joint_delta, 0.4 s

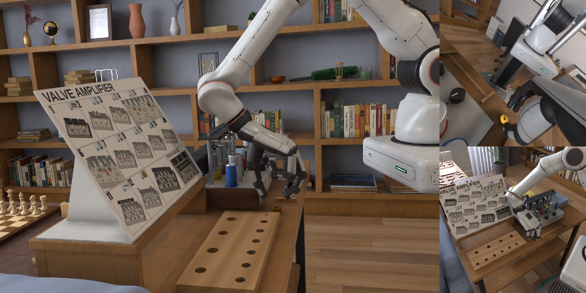R joints 1 35 104 -24 93 156, 457 -12 841, 0 0 -100, -99 12 0, 37, tips 21 37 176, 34 96 178, 9 96 178, -14 57 94, -30 55 85. Torso joints 533. Base. Camera 700 1028 1178, -10 -98 -20, -99 12 -6

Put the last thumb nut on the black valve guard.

R498518501511475510499t500500500m500500499l500500500 B500500500
